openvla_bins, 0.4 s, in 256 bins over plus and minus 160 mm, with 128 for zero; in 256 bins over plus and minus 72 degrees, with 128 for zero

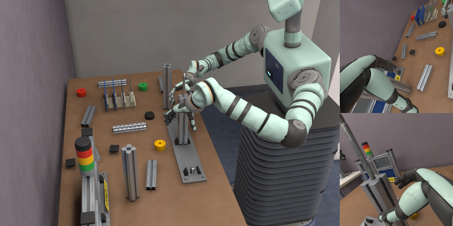R 55 -54 1665, 15 85 -50, -98 7 -18, 65, tips 12 1 104, 18 78 105, 4 78 105. L 40 43 1350, 1 81 59, 89 26 -37, 81, tips 13 10 103, 18 -89 104, 3 -90 105. Base. Camera 1142, 0 -81 -58

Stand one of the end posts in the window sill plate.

124 80 153 152 133 134 207 128 128 128 128 128 128 128 128 128 128 128 128 128 128 128 255 128 128 128 128 128 128 128 128 128 128 128 128
